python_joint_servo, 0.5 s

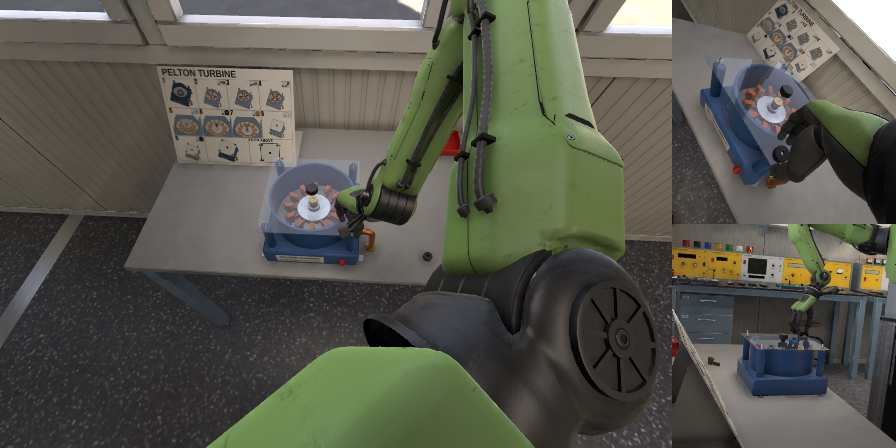R joints -64 134 136 -57 144, 374 -291 176, -4 -1 -100, 98 -21 -4, 40, tips 15 19 124, 24 73 125, 6 74 125, -10 41 62. Torso joints 745. Base. Head -37 57. Camera 106 -43 747, 43 -33 -84, -61 -80 0
arm.servo_j([-1.108, 2.341, 2.377, -0.994, 2.509])
arm.gripper.move(0.040)
arm.move_thumb(0.015, 0.019, 0.124)
arm.move_index(0.024, 0.073, 0.125)
arm.move_middle(0.006, 0.074, 0.125)
arm.move_ring(-0.010, 0.041, 0.062)
torso.move(0.745)
base.move(0.000, 0.000, 0.000)
head.move(-0.651, 1.001)

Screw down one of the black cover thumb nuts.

arm.servo_j([-1.027, 2.208, 2.335, -0.798, 2.233])
arm.move_index(0.023, 0.073, 0.125)
arm.move_ring(-0.010, 0.040, 0.066)
base.move(0.000, 0.000, -0.001)
